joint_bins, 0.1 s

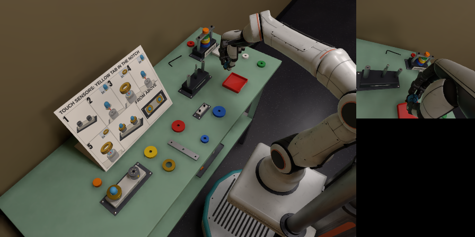R joints 33 -20 122 -17 48 -4, 450 -243 1007, 0 2 -100, 77 -64 -1, 15, tips 21 46 176, 34 82 178, 9 82 178, -14 61 80, -31 59 73. Torso joints 383. Camera 134 556 1749, 35 -47 -81, -82 -57 -2

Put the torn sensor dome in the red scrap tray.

133 130 132 122 121 142 1 128 128 128 128 128 128 128 128 128 128 128 128 128 128 128 128
